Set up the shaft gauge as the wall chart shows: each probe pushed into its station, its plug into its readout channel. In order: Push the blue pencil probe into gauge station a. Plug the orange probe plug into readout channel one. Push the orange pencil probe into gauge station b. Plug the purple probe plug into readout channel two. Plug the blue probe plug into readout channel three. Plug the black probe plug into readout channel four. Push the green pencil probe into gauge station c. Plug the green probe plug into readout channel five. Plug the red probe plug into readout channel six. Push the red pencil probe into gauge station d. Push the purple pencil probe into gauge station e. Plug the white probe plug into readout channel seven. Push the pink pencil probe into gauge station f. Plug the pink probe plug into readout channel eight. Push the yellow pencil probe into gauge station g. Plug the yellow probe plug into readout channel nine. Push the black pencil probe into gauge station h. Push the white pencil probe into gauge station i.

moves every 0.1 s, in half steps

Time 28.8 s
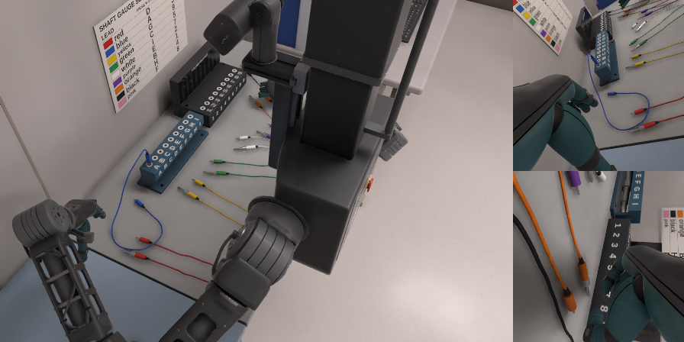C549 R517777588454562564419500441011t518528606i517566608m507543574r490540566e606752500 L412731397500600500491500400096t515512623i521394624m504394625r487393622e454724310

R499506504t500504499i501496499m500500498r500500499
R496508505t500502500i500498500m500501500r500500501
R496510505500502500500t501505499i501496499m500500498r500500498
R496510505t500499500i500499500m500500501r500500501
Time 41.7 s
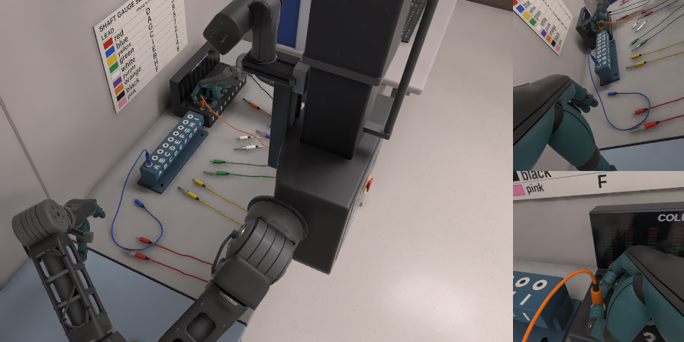C549 R460773556469576444410495543001t519534607i520556608m507545563r490543555e575748530 L411731397500600500491500400096t515512623i521394624m504394625r487393622e454724310

hold
hold
R508522497
R509518499t500513493i501488493
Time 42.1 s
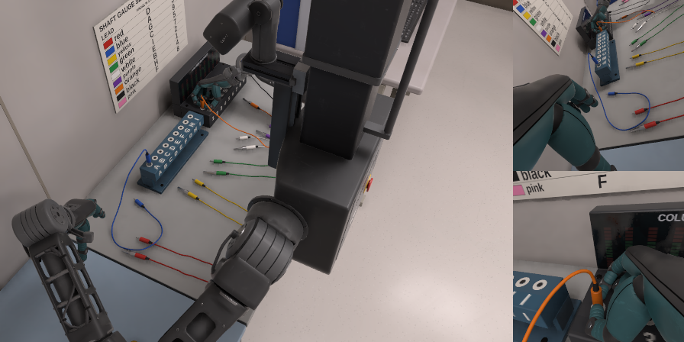C549 R460773556469576444410495543001t519534607i520556608m507545563r490543555e575748530 L411731397500600500491500400096t515512623i521394624m504394625r487393622e454724310

Rt500505498i500496498
R509518499494500498500t500499500i499501500
Rt501496501i499503500
R507518499t500494502i499505500
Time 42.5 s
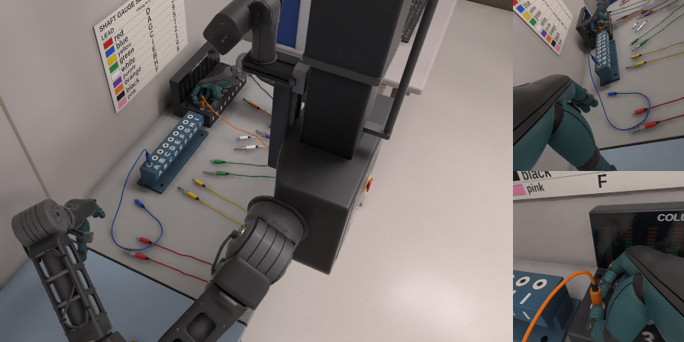C549 R460773557469576443410495542004t519532607i520558608m507545563r490543555e575747530 L411731397500600500491500400096t515512623i521394624m504394625r487393622e454724310

Rt499493500i499509499m500499505r500498505
Rt499497499i498507500m500499506r501496506
Rm500500507r500499508
R505516498t499501499m500500506r501499508
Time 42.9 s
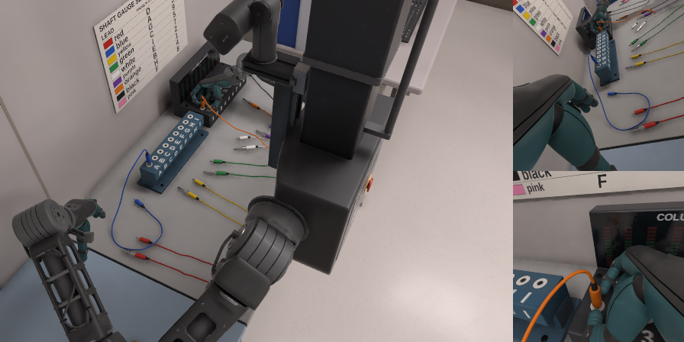C549 R461773556469577444410495543013t518527607i518566608m507544569r490539559e575747530 L412731397500600500491500400096t515512623i521394624m504394625r487393622e454724310

R507504499i499500500m500500505r501500509
R507492499r501502511
R504492500r500503509
Rr500502503
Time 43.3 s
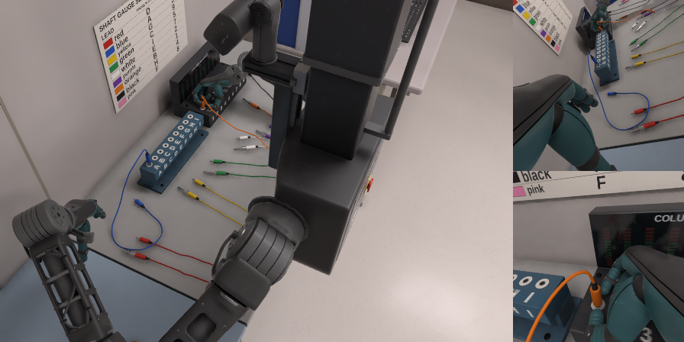C549 R462772556470576442410497543012t517527606i517566608m507544573r491540571e576747530 L412731397500600500491500400096t515512623i521394624m504394625r487393622e454724310

Rm500500501r500500497
Rr500499495
R501498498
R495490496504500495500
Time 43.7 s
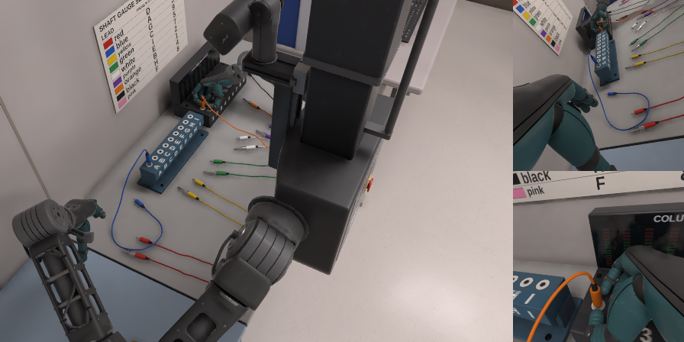C549 R462771556470575442410497543012t517527606i517566608m507544574r490540567e576747530 L412731397500600500491500400096t515512623i521394624m504394625r487393622e454724310

R491486496508500490500
R492488499
hold
hold
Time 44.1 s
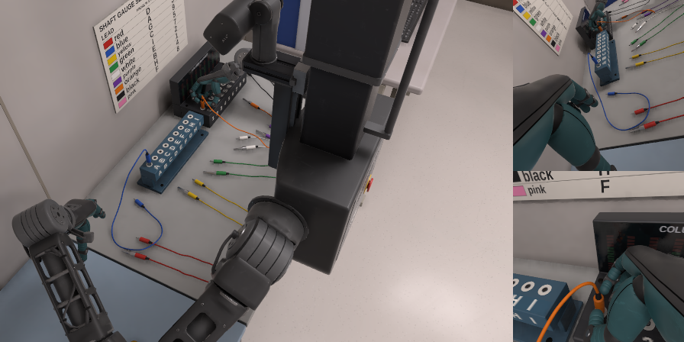C549 R461769556473579444410499543012t517527606i517566608m507544574r490540567e575745532 L412731397500600500491500400096t515512623i521394624m504394625r487393622e454724310

Rt500505500i500495500
hold
Ri500495500
Ri500495500
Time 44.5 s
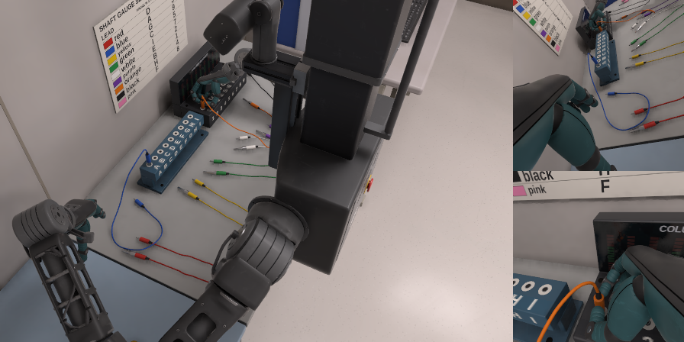C549 R461769556473579444410499543006t517532606i518562608m507544574r490540567e575745532 L412731397500600500491500400096t515512623i521394624m504394625r487393622e454724310

Rt500501500i500495500
Rt500502500i500495500
Rt500503500i500500499
R501502498501500498500t500499500i500499499
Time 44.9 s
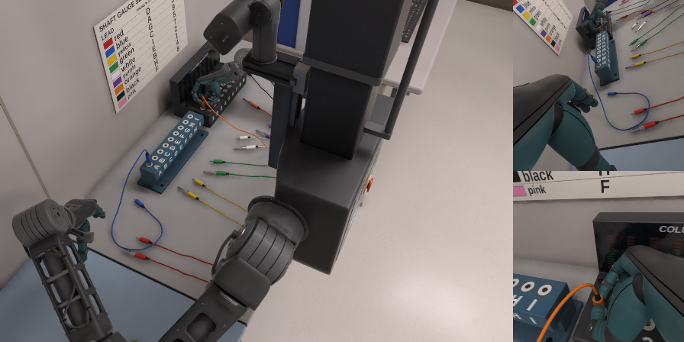C549 R461769556473579444410499543002t517534607i518558609m507544574r490540567e575745532 L412731397500600500491500400096t515512623i521394624m504394625r487393622e454724310

Rt501505497i501493496m500500499r500500498
R500500500t502510494i503487493m500500497r500500497
Rt502515492i503484490r500500497
Ri502484490m500500497r500500497
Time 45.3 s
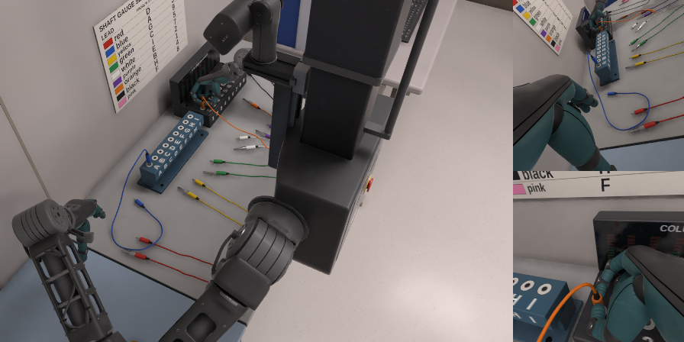C549 R461770556474579445410500543001t518535605i522557608m507544572r490540564e575745533 L412731397500600500491500400096t515512623i521394624m504394625r487393622e454724310

Ri500484490m500500497r500500497
Rm500500497r500500497
Rt503515491m500500497r500500497
Rm500500497r500500497
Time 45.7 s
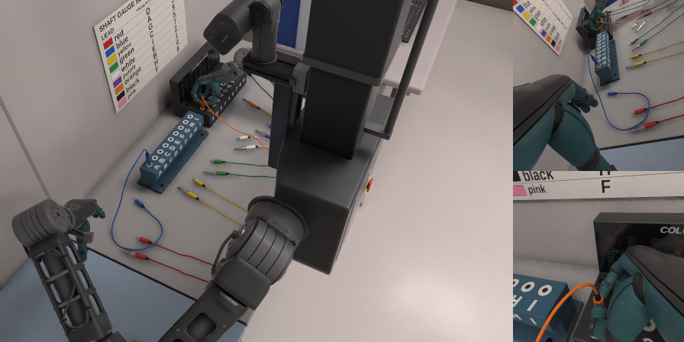C549 R460769556474579445410500543001t517534606i518558608m507544568r490540560e575745533 L412731397500600500491500400096t515512623i521394624m504394625r487393622e454724310

hold
Rm500500497r500501498
hold
hold
